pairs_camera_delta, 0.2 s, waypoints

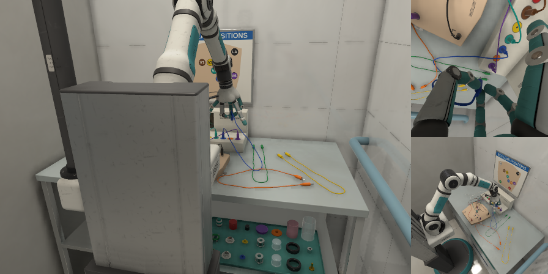R 119 -91 1310, 19 86 47, 66 -47 59, 12, tips 0 -11 130, 109 -35 131, 9 14 137, -7 13 133, -100 -32 140. Base. Camera 570, -3 -94 -35

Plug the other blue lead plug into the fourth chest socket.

position x=-44 y=+21 z=-48 rotation rx=-3.2 ry=+11.9 rz=+6.8 grip=-12 thumb thumb_x=+0 thumb_y=+7 thumb_z=-6 index index_x=+0 index_y=+0 index_z=+0 middle middle_x=+0 middle_y=+0 middle_z=-1 ring ring_x=+5 ring_y=-11 ring_z=-8 little little_x=-3 little_y=-1 little_z=-2 | base forward=+0 left=+0 turn_left=+0.0
